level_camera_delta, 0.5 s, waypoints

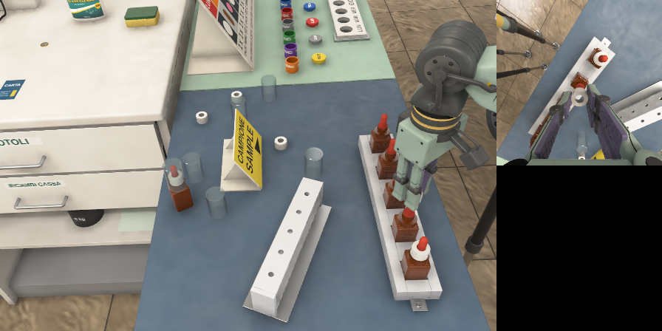R 224 570 487, 0 100 0, -82 0 -57, 25. Base. Camera 715, -6 71 70, 100 8 0

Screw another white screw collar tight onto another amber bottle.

R501515498500500500497
